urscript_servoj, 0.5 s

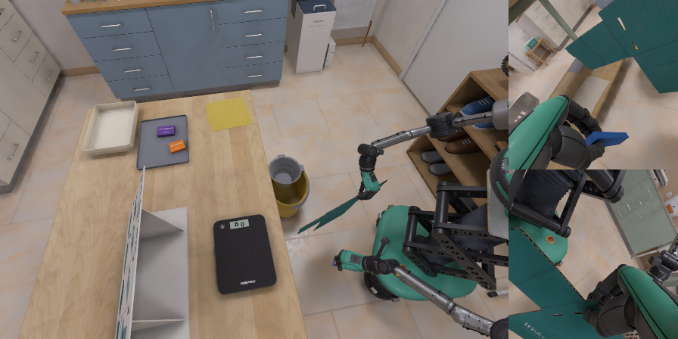R joints 52 14 -59 71 80 -81 -111, 441 40 638, 15 22 -96, -84 55 -1, 0, tips 15 38 124, 21 50 125, 4 50 126, -12 51 120, -28 48 109. L joints 3 59 -34 99 8 -30 57, 420 335 543, 2 0 -100, -100 0 -2, 9, tips 15 -34 124, 21 -58 126, 4 -57 126, -12 -50 122, -27 -52 109. Torso joints 180. Base. Camera 634 725 1657, 26 -49 -83, -90 -44 -2
servoj([0.9062, 0.2446, -1.0380, 1.2473, 1.3914, -1.4175, -1.9360]) # right
rq_move(255) # right
set_thumb([0.015, 0.038, 0.124]) # right
set_index([0.021, 0.050, 0.125]) # right
set_middle([0.004, 0.050, 0.126]) # right
set_ring([-0.012, 0.051, 0.120]) # right
set_little([-0.028, 0.048, 0.109]) # right
servoj([0.0461, 1.0273, -0.5923, 1.7234, 0.1464, -0.5150, 0.9983]) # left
rq_move(232) # left
set_thumb([0.015, -0.034, 0.124]) # left
set_index([0.021, -0.058, 0.126]) # left
set_middle([0.004, -0.057, 0.126]) # left
set_ring([-0.012, -0.050, 0.122]) # left
set_little([-0.027, -0.052, 0.109]) # left
set_torso([0.180])
set_base([0.000, 0.000, 0.0000])

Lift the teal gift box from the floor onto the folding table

servoj([0.8636, 0.1880, -1.0172, 1.1195, 1.3828, -1.4238, -2.0077]) # right
rq_move(254) # right
set_thumb([0.018, 0.065, 0.112]) # right
set_index([0.019, 0.031, 0.115]) # right
set_middle([0.005, 0.042, 0.121]) # right
set_ring([-0.012, 0.050, 0.120]) # right
set_little([-0.027, 0.048, 0.108]) # right
servoj([0.0552, 0.9744, -0.6243, 1.6431, 0.1934, -0.5051, 0.9250]) # left
rq_move(255) # left
set_thumb([0.015, -0.041, 0.122]) # left
set_index([0.021, -0.052, 0.124]) # left
set_middle([0.004, -0.053, 0.125]) # left
set_torso([0.230])
set_base([0.000, 0.000, 0.0001])
